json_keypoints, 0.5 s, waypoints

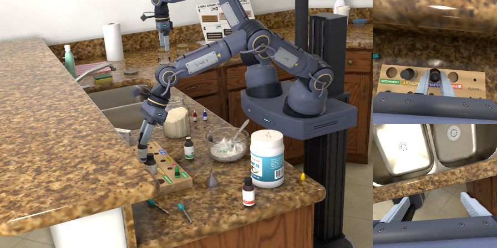R 358 -550 239, -1 0 -100, -17 -99 0, 110. L 743 203 119, 46 -1 -89, -2 -100 0, 21. Base. Camera 1156 1597 732, -35 -86 -37, -91 40 -7
{"right": {"points": [358.4, -549.6, 358.9, 368.8, -485.9, 238.7, 346.7, -614.0, 239.2]}, "left": {"points": [687.7, 204.1, 225.6, 742.8, 183.1, 119.1, 743.6, 223.6, 119.2]}, "base": [0.0, 0.0, 0.000]}

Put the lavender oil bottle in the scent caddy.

{"right": {"points": [357.7, -549.2, 359.3, 368.2, -485.6, 239.0, 346.1, -613.7, 239.6]}, "left": {"points": [662.6, 208.1, 212.3, 730.6, 195.3, 113.6, 731.0, 216.5, 113.4]}, "base": [0.0, 0.1, 0.000]}
